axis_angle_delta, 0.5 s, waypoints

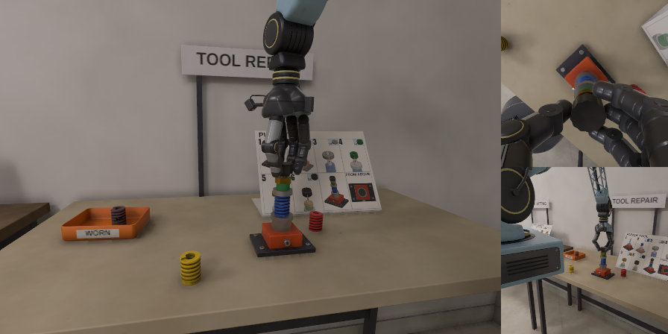R 688 363 1022, 0 0 -100, 89 -47 0, 37, tips 0 -27 176, 30 18 176, 0 34 178, -30 17 176. Camera 90 371 1124, 98 11 -18, 11 -99 1

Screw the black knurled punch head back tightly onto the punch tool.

position: 0.4 0.3 0.0; rotation: -0.01 0.00 -1.00 60.6; gripper: 2.2; thumb: 0.0 1.2 -0.4; index: 0.0 0.0 0.0; middle: 0.0 -1.9 -0.5; ring: 0.0 0.1 0.0
